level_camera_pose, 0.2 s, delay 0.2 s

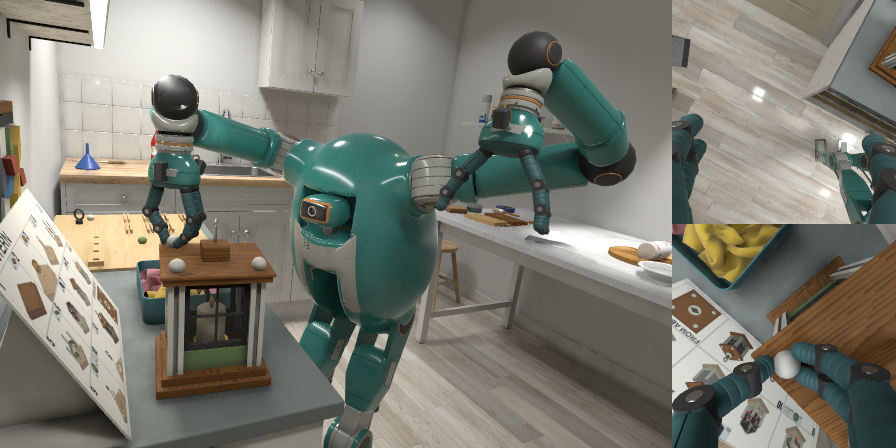R -262 232 765, 0 100 0, 97 0 -26, 14, tips 0 -16 145, 12 14 146, -12 16 146. L 236 113 647, -19 95 -23, -78 0 62, 126, tips 0 75 145, 12 -74 147, -12 -74 147. Base. Camera 451, 2 23 97, 100 -10 0
R434558441500600500597500474014t500500500i500500500m500500500 L559528412481595477422500562126t500500500i500500500m500500500 B500500500

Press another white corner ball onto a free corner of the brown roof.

R434559441500600500597500474000t500510497i500494498m500490496
